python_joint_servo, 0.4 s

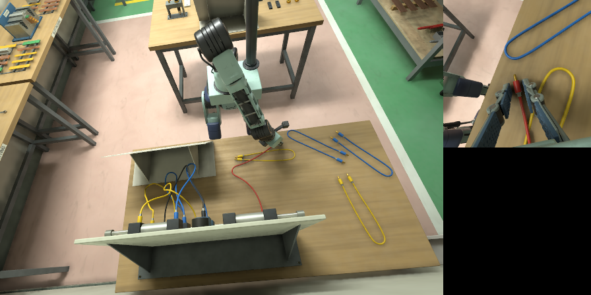R joints 11 36 30 125 16 34 -122, 336 206 25, -26 38 -89, 84 55 -1, 26. Torso joints 368. Base. Camera 819 -11 967, -46 -6 -89, 8 99 -11
arm.servo_j([0.199, 0.628, 0.526, 2.173, 0.279, 0.589, -2.128])
arm.gripper.move(0.026)
torso.move(0.368)
base.move(0.000, 0.000, 0.000)

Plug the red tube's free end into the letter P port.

arm.gripper.move(0.001)
